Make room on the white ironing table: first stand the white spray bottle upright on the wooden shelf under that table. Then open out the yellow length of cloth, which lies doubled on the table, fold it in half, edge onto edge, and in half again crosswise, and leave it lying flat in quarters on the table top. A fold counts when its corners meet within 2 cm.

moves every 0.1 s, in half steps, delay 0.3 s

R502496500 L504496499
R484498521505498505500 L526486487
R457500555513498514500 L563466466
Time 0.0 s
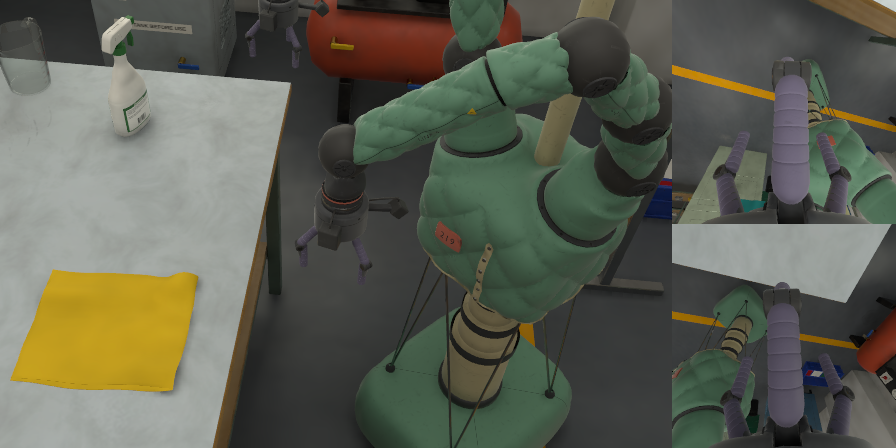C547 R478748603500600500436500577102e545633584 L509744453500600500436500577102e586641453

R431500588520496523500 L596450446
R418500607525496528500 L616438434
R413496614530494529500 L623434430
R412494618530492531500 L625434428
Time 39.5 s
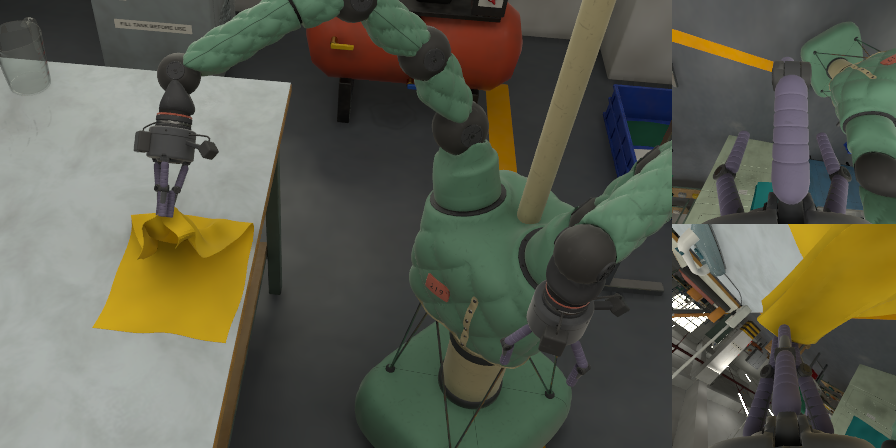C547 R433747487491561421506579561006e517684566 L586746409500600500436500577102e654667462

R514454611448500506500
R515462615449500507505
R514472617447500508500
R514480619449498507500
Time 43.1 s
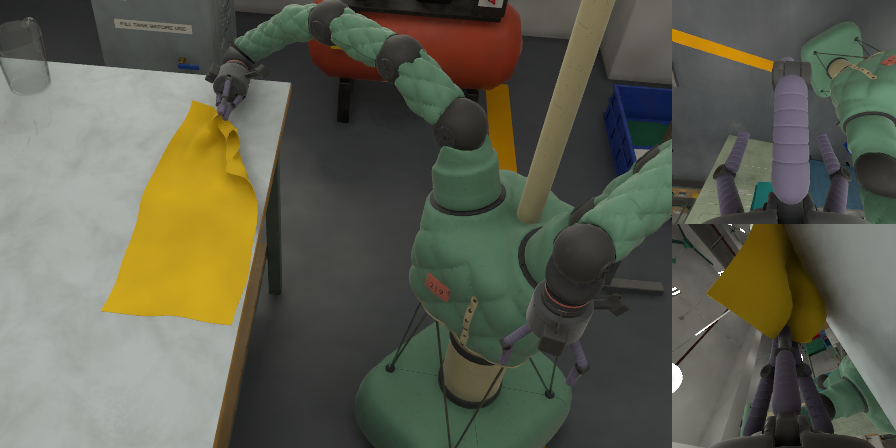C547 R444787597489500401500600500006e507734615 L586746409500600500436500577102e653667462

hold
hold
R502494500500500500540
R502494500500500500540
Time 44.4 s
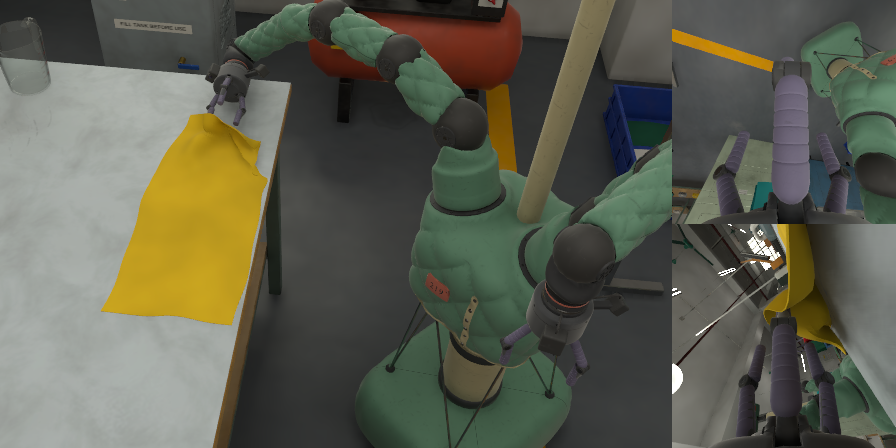C547 R444787597489500401501600500062e507734615 L586746409500600500436500577102e653667462

hold
R503496508504500501500
R507494525518500499500
R508492545530500498500
R511488557540500497500
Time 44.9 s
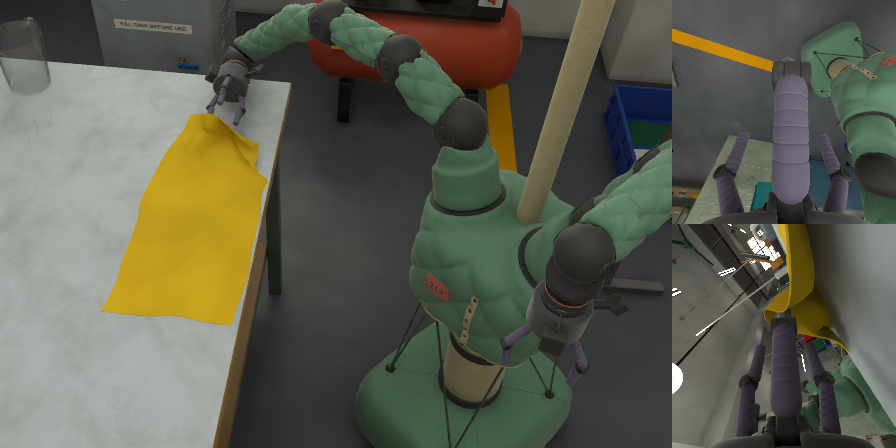C547 R444787597489501401501600501062e507734615 L586746409500600500436500577102e653667462

R508480555544500496506
R508468541546500496500
R504454524546500494513
R503440508546500496500
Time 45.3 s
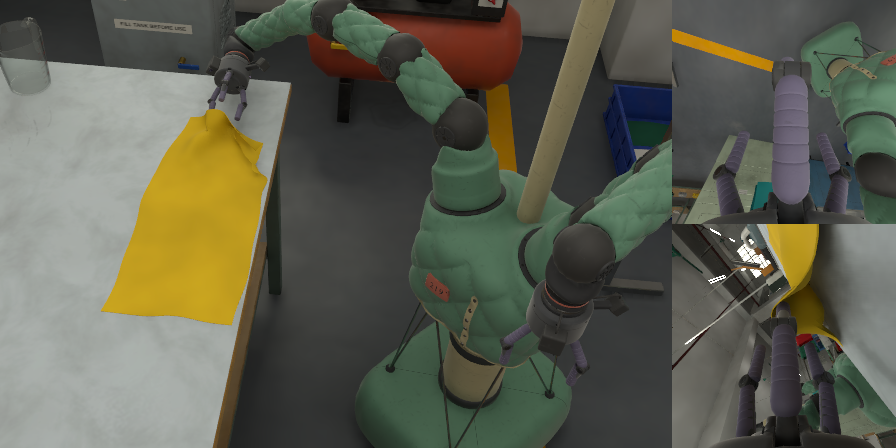C547 R445786604489515402502599515062e509729616 L586746409500600500436500577102e653667462

R502430498546500496508
R503426493546500496500
R503432495540500497500
R503452495528500497500
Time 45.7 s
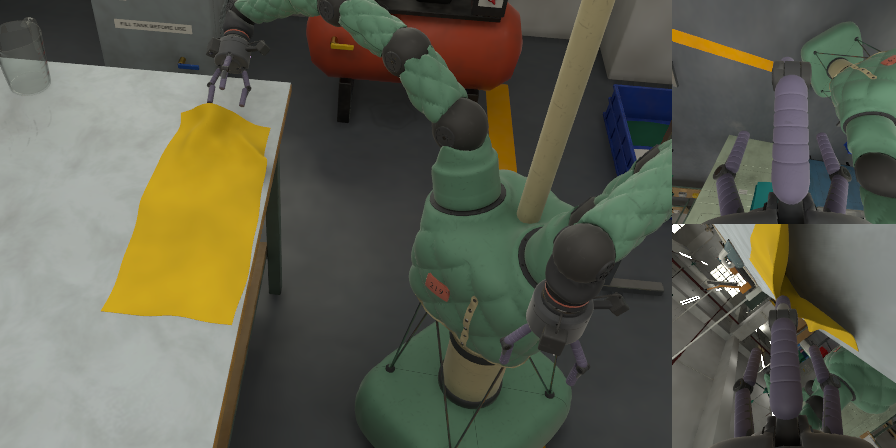C547 R445780607490539408504592539077e513716612 L586746409500600500436500577102e653667461

hold
hold
hold
hold
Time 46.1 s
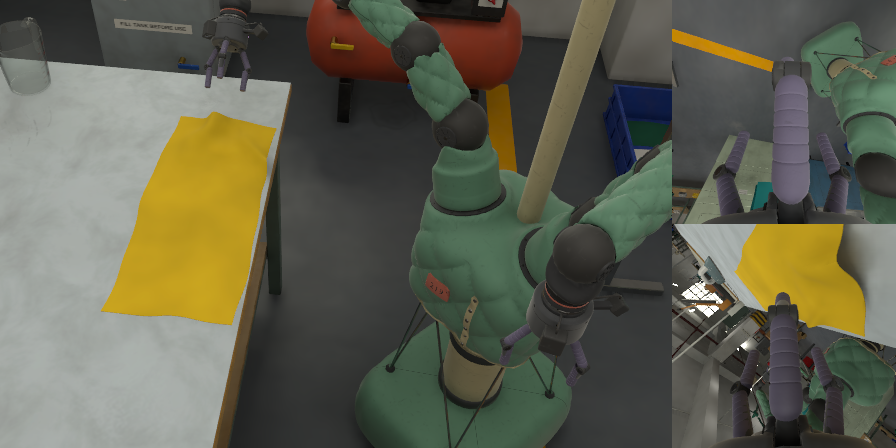C547 R446770607491557418506582556082e517705607 L586746409500600500436500577102e653667461

hold
R500498480507488505500
R499500460514474512503
R497502442519464517500
R498500435522460518504
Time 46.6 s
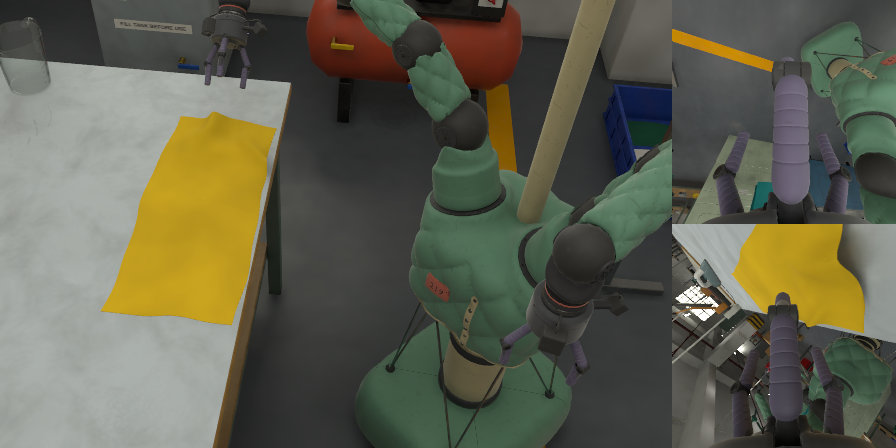C547 R446770607491558419506582557082e517704607 L586746409500600500436500577102e653667462

R498500433524460518500
R498500435524460520500
R498502433524458520500
R498502433524458520504
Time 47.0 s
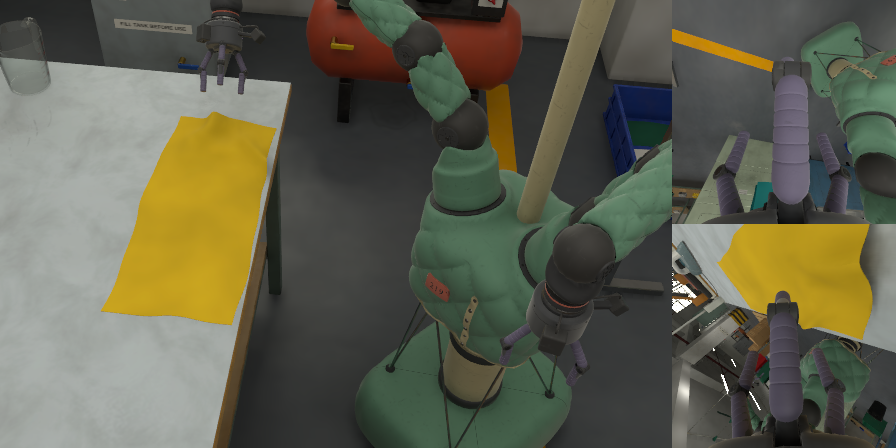C547 R445771597502566425486574565086e515701601 L586746409500600500436500577102e653667461

R496502434524458518500
R496500436524460518500
R496500436524460518500
R496500436524460520503
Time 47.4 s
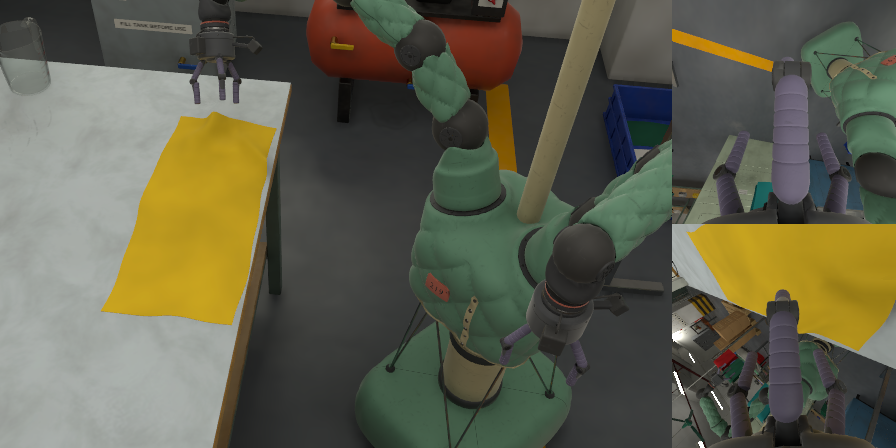C547 R444772588509575434466565569090e515697594 L586746409500600500436500577102e653667462

R496502434524458520500
R494502434524458520500
R494502434524458520500
R494500436524460520503
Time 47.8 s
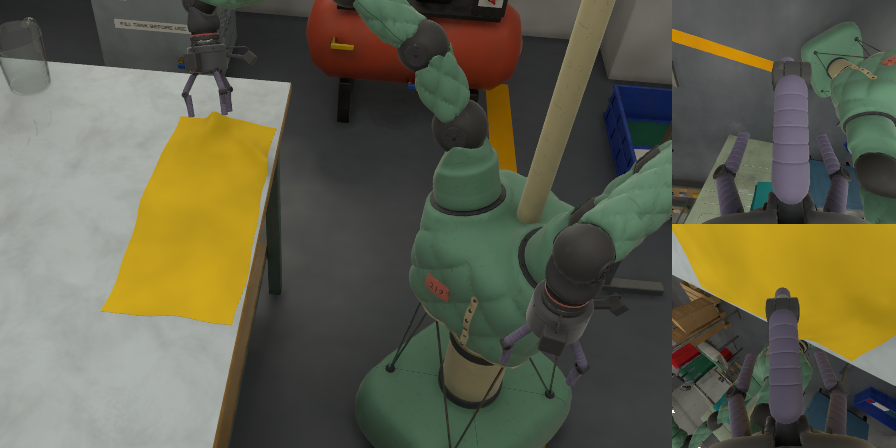C547 R443773576514585449443550566093e515693588 L586746409500600500436500577102e653667462

R496500436524460518500
R494500436524460518500
R494500434522460518500
R494500434522460520503e499482464
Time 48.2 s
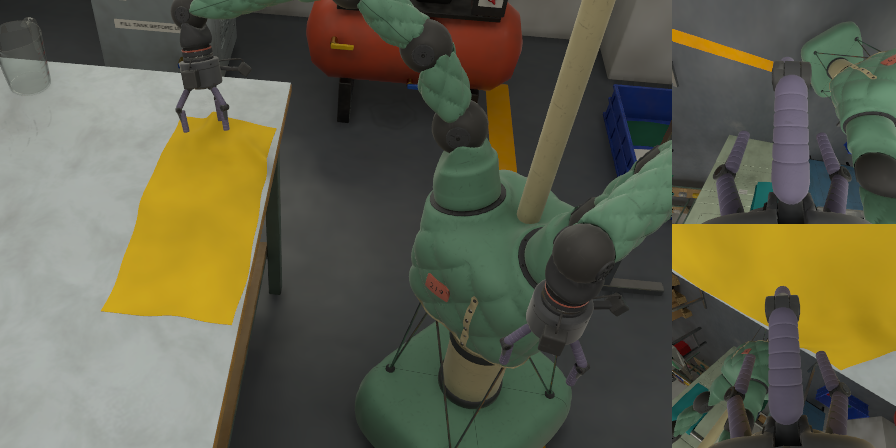C547 R442774566515592463425535556096e516690582 L586746409500600500436500577102e654667462

R494500434522458520500e499482464
R494500434524458520500
R494500434524458520500
R492500434524460520503
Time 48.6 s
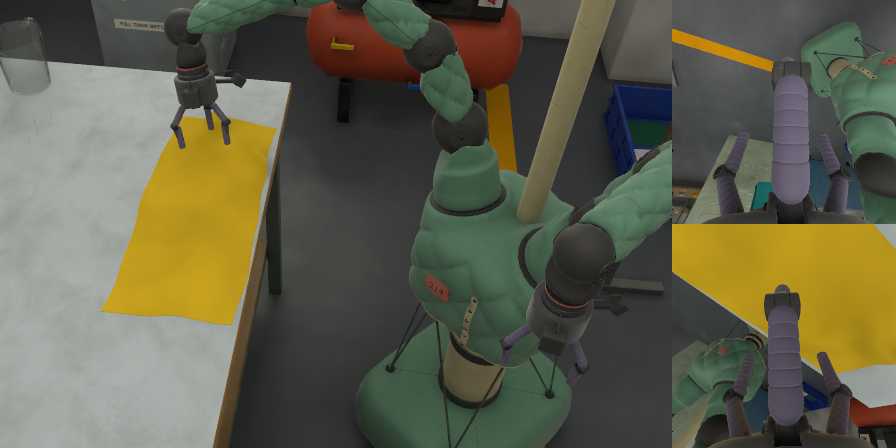C547 R441774556512597478411521541099e516688576 L586746409500600500436500577102e654667462

R492500434524460520500
R493498438522462518500
R496498454515472514500
hold
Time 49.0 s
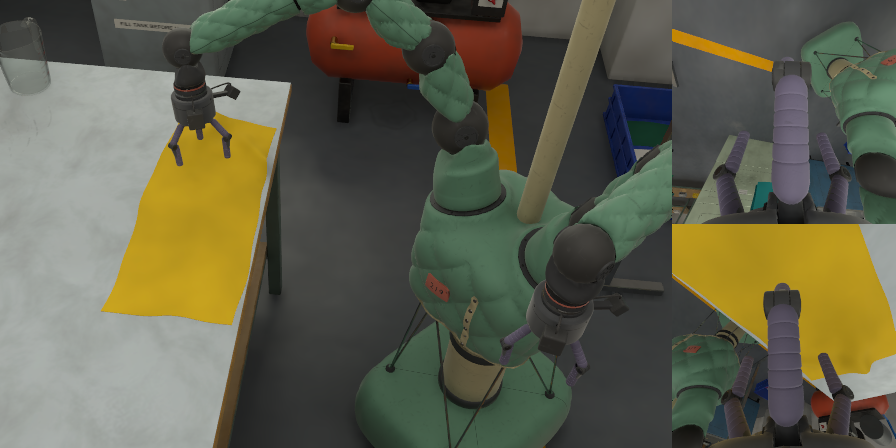C547 R439775547506599491403508525102e517686570 L586746409500600500436500577102e654667462

R500498490503492504500
hold
hold
hold
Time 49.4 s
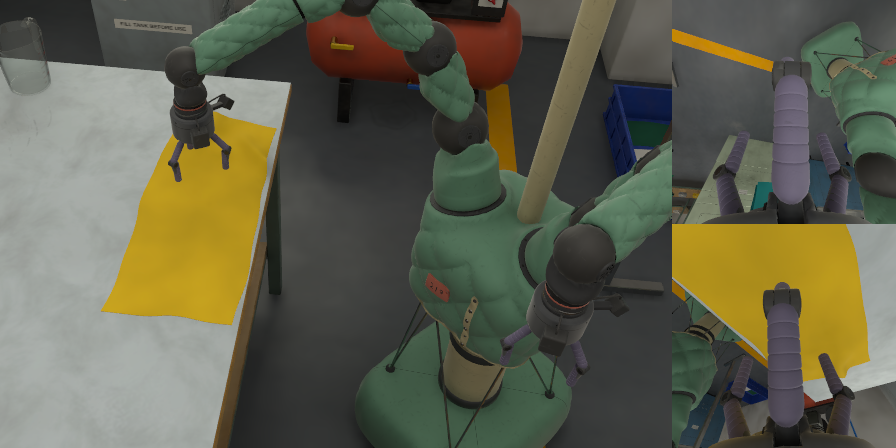C547 R438775540500600500401500510102e517685567 L586746409500600500436500577102e654667462

R502496500
R502502500
R502532502
R503568506
R501596508
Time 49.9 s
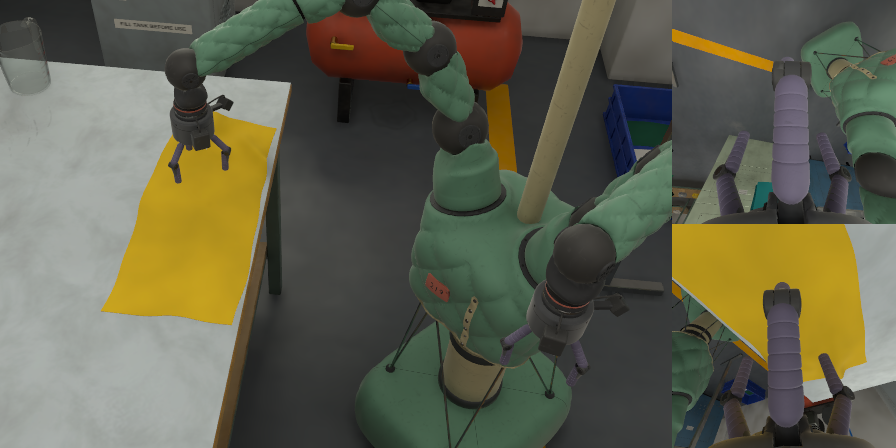C547 R438775540500600500400500510102e517685567 L586746409500600500436500577102e654667462

R501608508
R501604506
R503594506
R503572504
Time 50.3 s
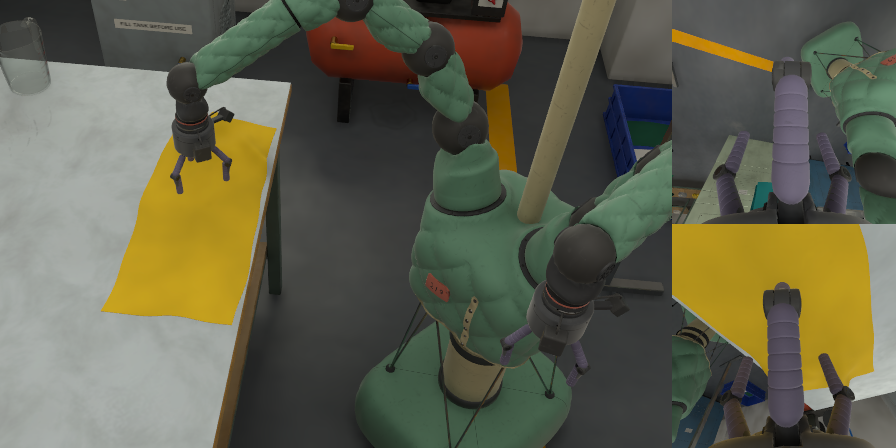C547 R438790541500600500400500510102e513689567 L586746409500600500436500577102e654667462

R502552502
R502530502
R502514500500504502500
R501502496500516502500
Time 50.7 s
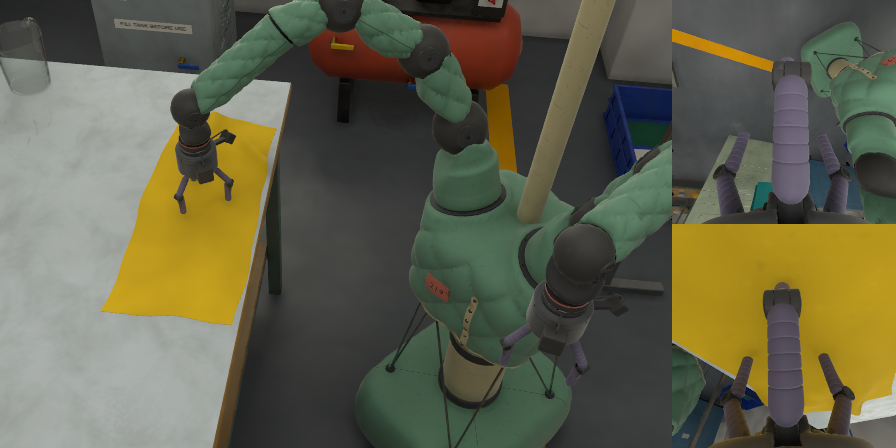C547 R438801541500600500400500510102e509694566 L586746409500600500436500577102e654667462

R502500489500530500500
R501502484500542500500
R503500481500548500500
R502500479500550500500
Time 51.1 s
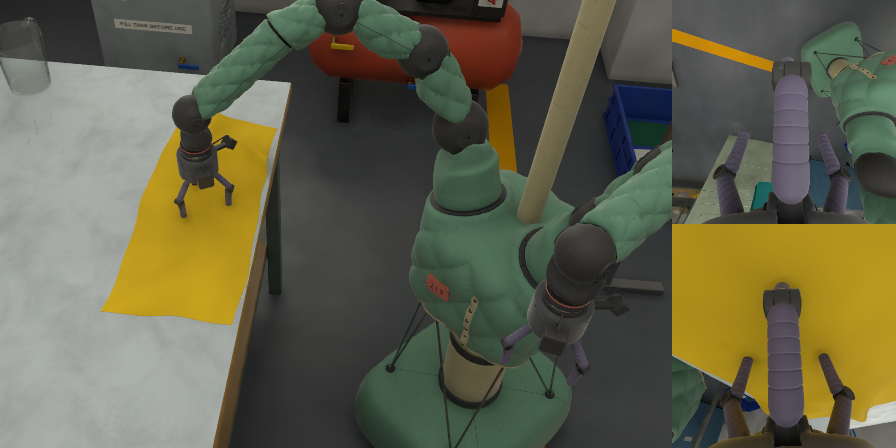C547 R438803541500600500402500518102e508695566 L586746409500600500436500577102e654667462

R502500479500552500500
R502500479500552500500
R502500479500552500500
R503500481500552500500
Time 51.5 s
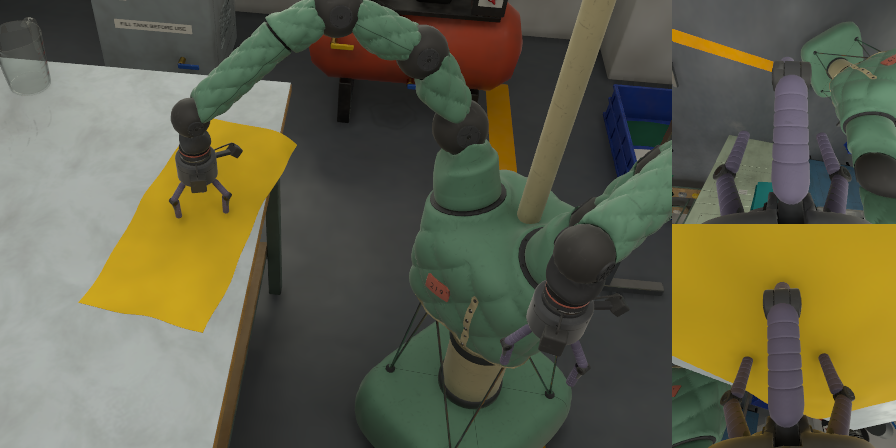C547 R438803538500600500410500543102e508695564 L586746409500600500436500577102e654667462

R503500481500552500500
R503500481500552500500
R502500479500552500500
R502500479500552500500
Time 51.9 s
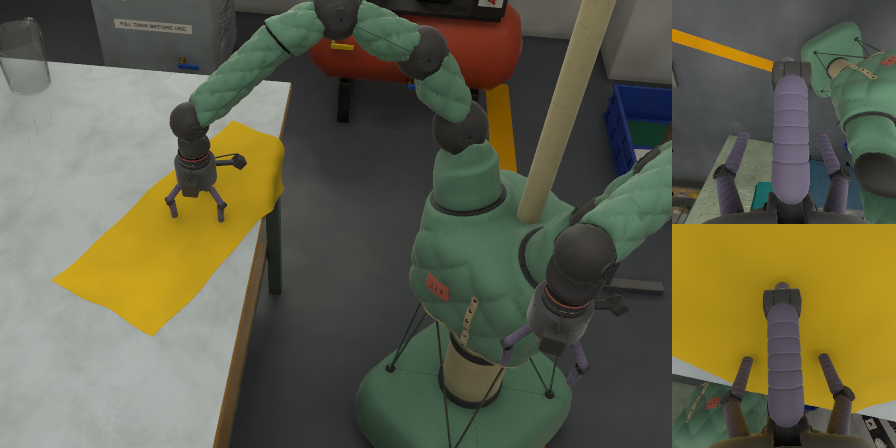C547 R438803535500600500423500564102e507696563 L586746409500600500436500577102e654667462

R502500479500552500500
R502500479500550500500
R503500481500552500500
R503500481500552500500
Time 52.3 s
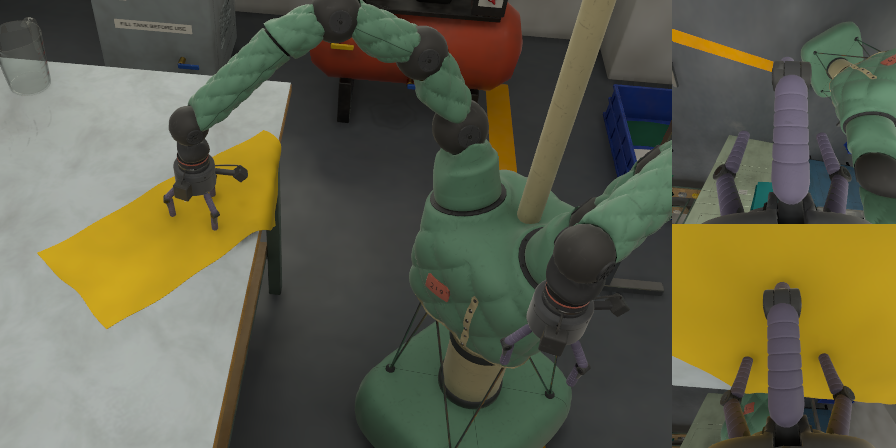C547 R438803532500600500443500582102e507696561 L586746409500600500436500577102e654667462

R505500481500552500500
R512500479500552500500
R525500481500552500500
R546500483500552500500
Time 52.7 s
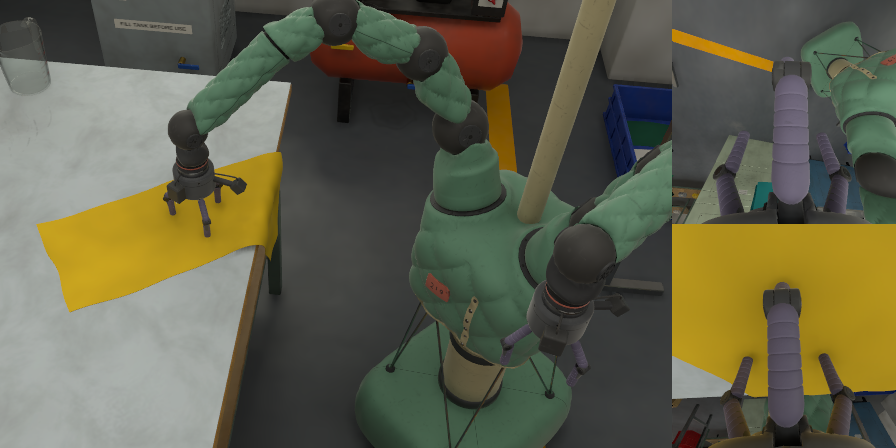C547 R438803529500600500470500595102e507697560 L586746409500600500436500577102e654667462

R565500486500552500500
R583500487500550500500
R591502487500548500500
R574502492500536500500
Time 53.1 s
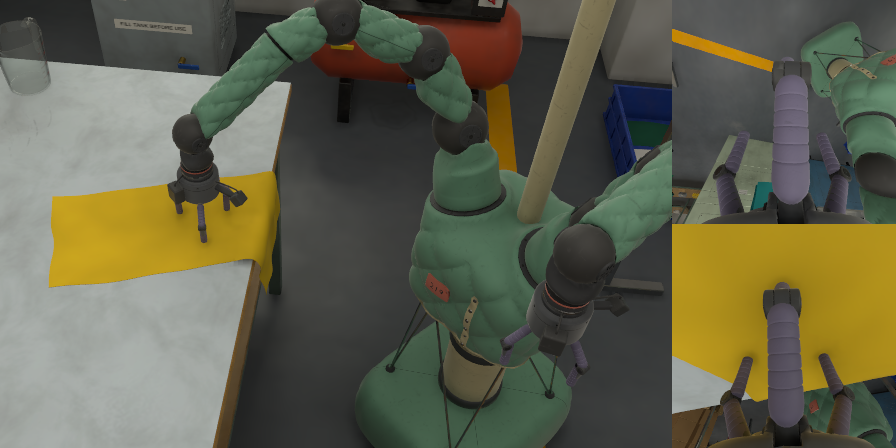C547 R443803527500600500494500600102e509695560 L586746409500600500436500577102e654667462

hold
hold
R506502499
R476500502
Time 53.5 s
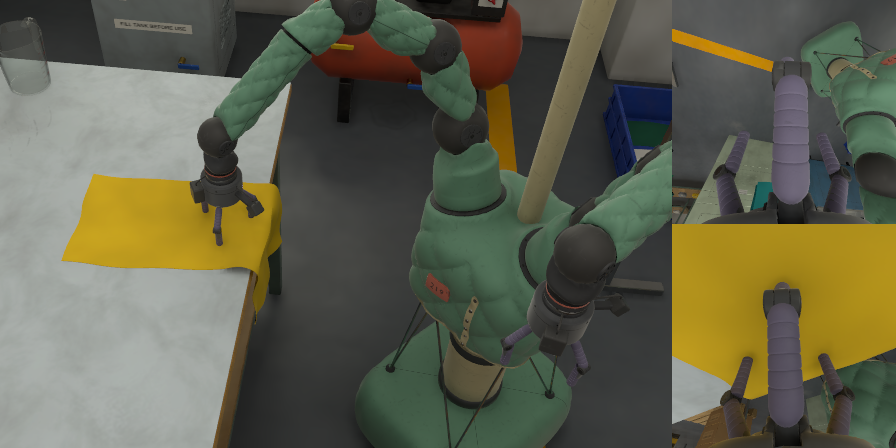C547 R454803525500600500516500599102e515691561 L586746409500600500436500577102e654667462

R444500506
R414500510
R401500512
R397500513
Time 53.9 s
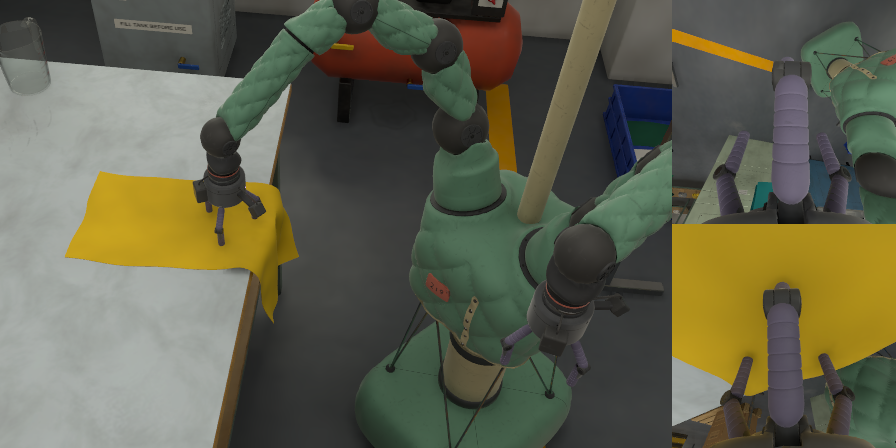C547 R452803525500600500516500599102e514692561 L586746409500600500436500577102e654667462

R397500513
R394500511
R395500513
R395500513
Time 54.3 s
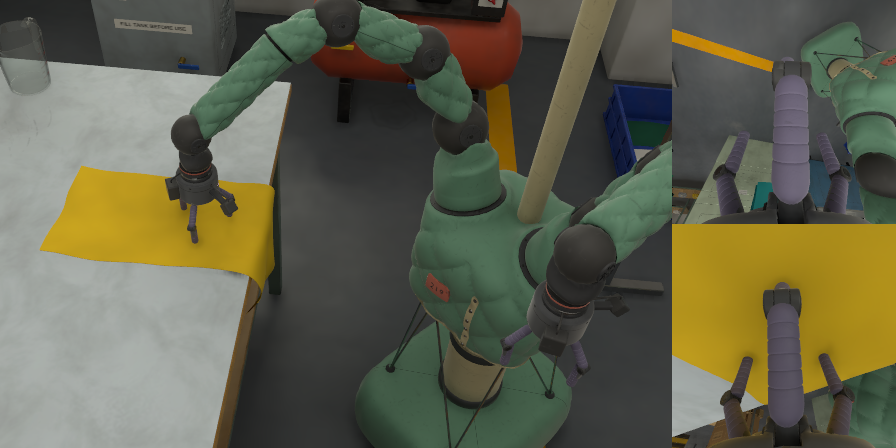C547 R434803527500600500516500599102e505699558 L586746409500600500436500577102e654667462

R397500513
R396500511
R401500512
R428500509
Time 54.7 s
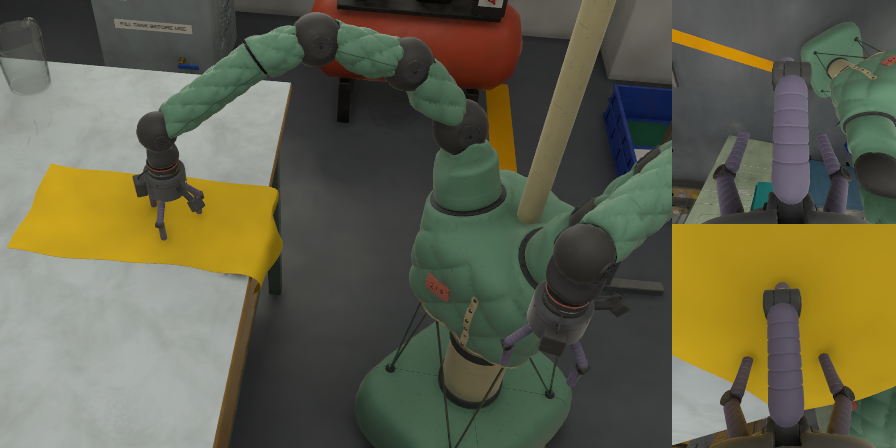C547 R418803529500600500516500599102e496709555 L586746409500600500436500577102e654667462

R460500505
hold
hold
hold
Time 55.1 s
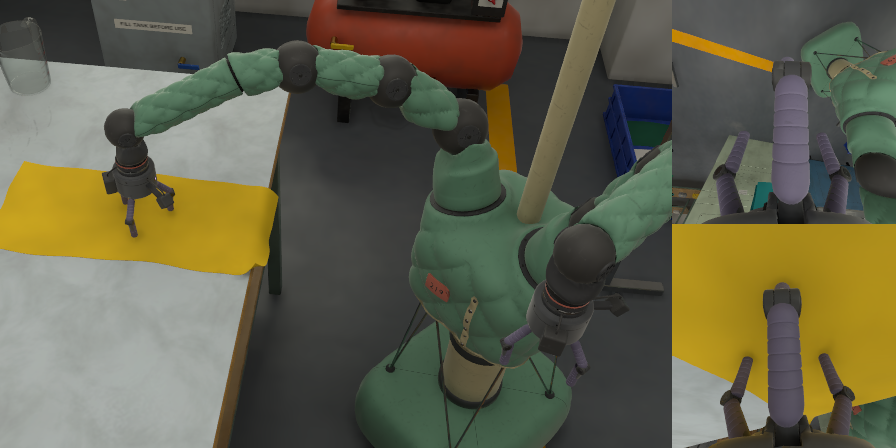C547 R407803530500600500516500599102e489720552 L586746409500600500436500577102e654667462

R500500500
hold
hold
R506464499502498500500
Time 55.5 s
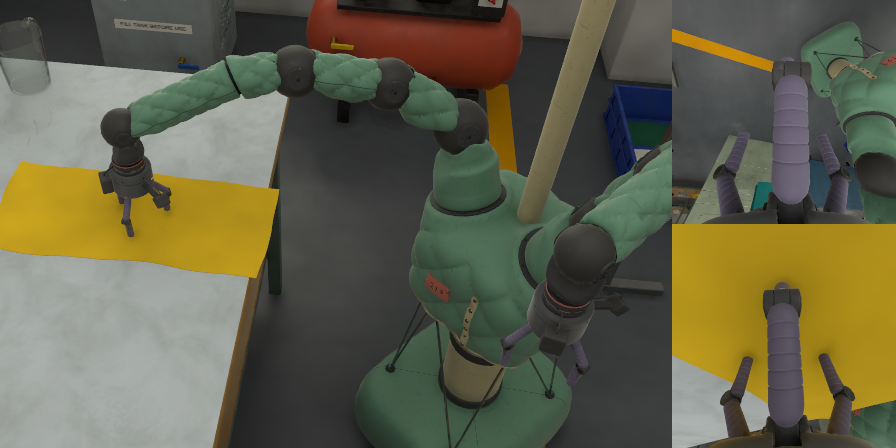C547 R406803530500600500516500599102e489721552 L586746409500600500436500577102e654667462

R514430499502492502492
R534422496507480507500
R558438495512468510491
R574466492514458510500
R580478491516454511496
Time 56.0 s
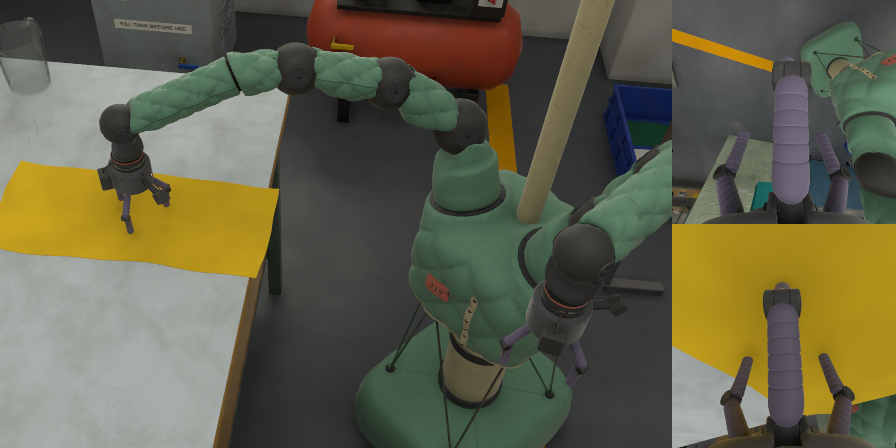C547 R408795530498600502511498599094e491716552 L586746409500600500436500577102e654667462

R582482491516452511500
R582482491516452511496
R582482491516452511500
R582482491516452511496
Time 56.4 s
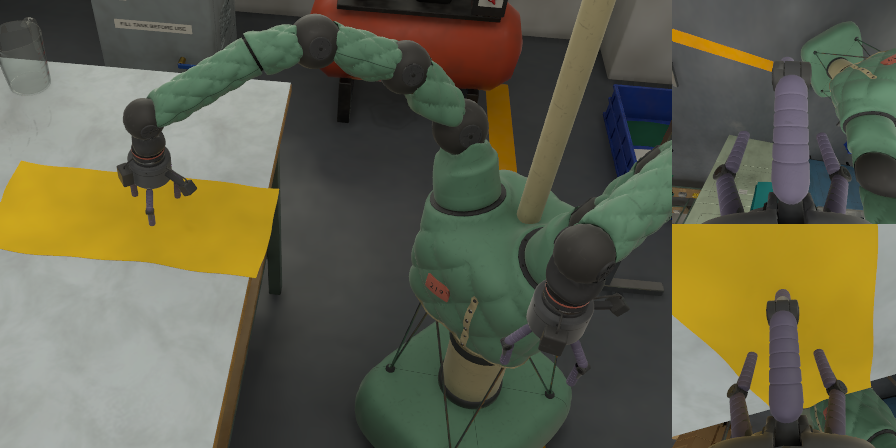C547 R419792529492599509490491599089e501702554 L586746409500600500436500577102e654667462

R581482489516452511500
R581482489516452511496
R581482489516454511500
R581484489516454511496
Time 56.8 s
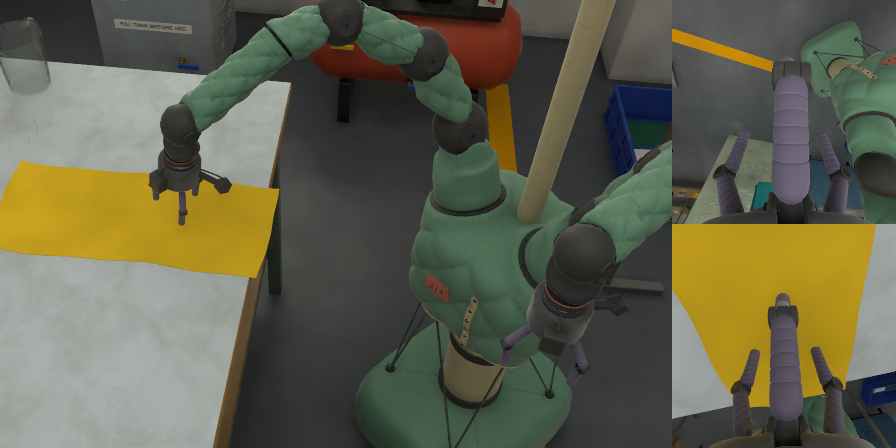C547 R431789527482597514466481592080e511692557 L586746409500600500436500577102e654667462

R582484491517452513500
R581484489517452513496
R579482489516452511500
R579482489516452511496
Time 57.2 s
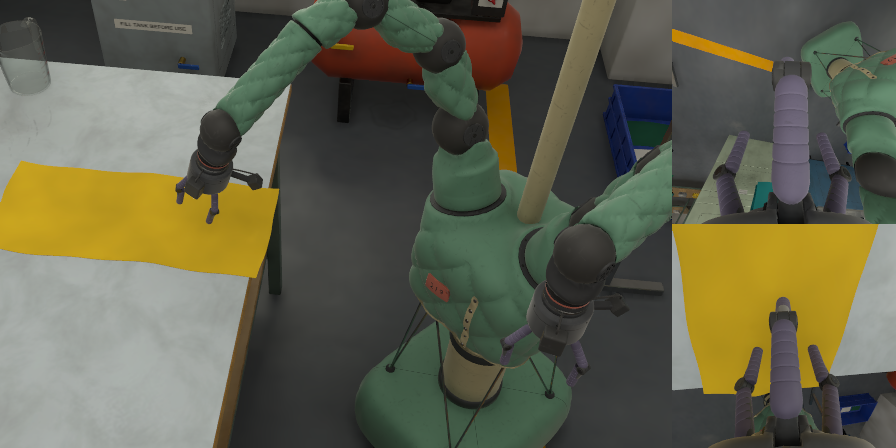C547 R443787525472594517446470578072e522685560 L586746409500600500436500577102e654667462

R579484489516452511500
R582484491516452511496
R581484489516454511500
R581484489516454511496
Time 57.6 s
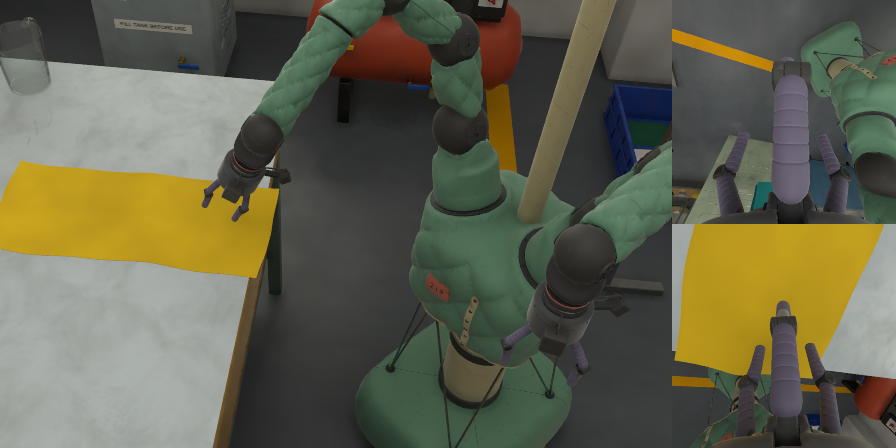C547 R457785523460590516429458556061e532680564 L586746409500600500436500577102e653667462

R579484489516454511500
R579484489516452511496
R579484489516452511500
R577484490514454512500
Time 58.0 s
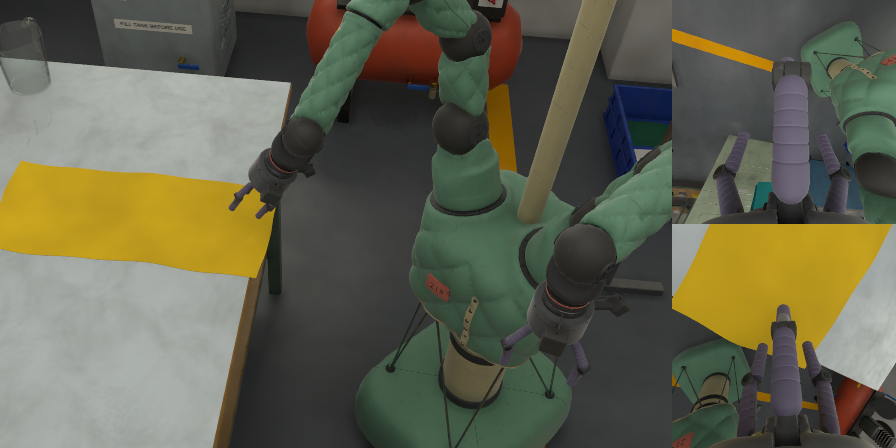C547 R470782522450586512420449533053e542677568 L586746409500600500436500577102e653667462

R557488491512466508500
R532492496
hold
R504498501500498500500
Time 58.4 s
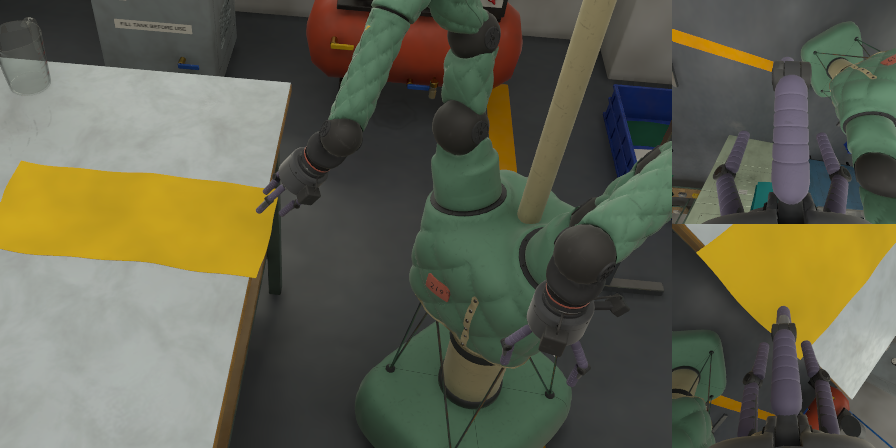C547 R480780520443582507419443511051e551676574 L586746409500600500436500577102e653667461

R502498502
hold
R502502502500500502500
R504520501503500516500
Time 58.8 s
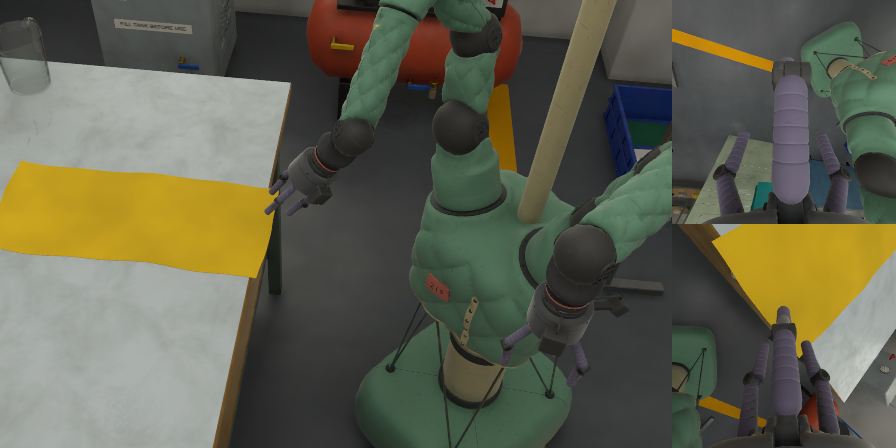C547 R481780520443582506419442508051e552676575 L586746409500600500436500577102e653667461

R508542501503500530500e484528470
R510560500504500542500
R512566498505500548500
R508566499503500550500
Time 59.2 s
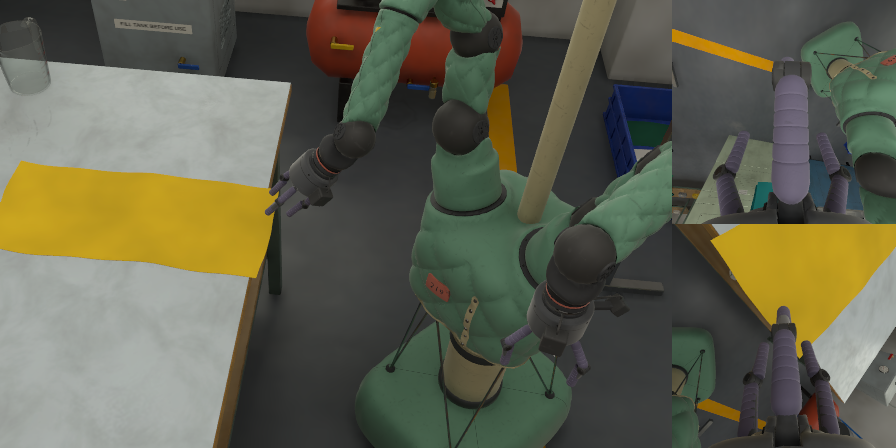C547 R481783520438578507422438507051e551678573 L586746409500600500436500577102e653667462

R503562495503498550500
R486550499501498540500
R468540502501498526500
R448528506
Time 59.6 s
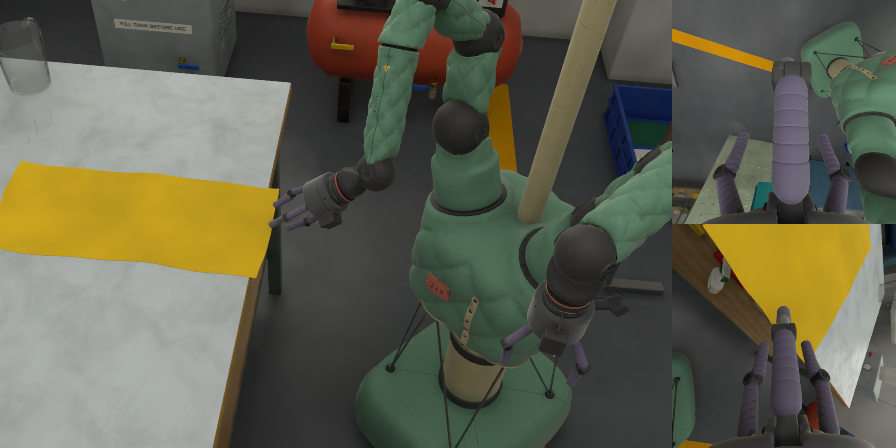C547 R482794520421560509440420506051e546687564 L586746409500600500436500577102e653667462

R438522507499500506500
R452514507
R470506505500500502500
hold
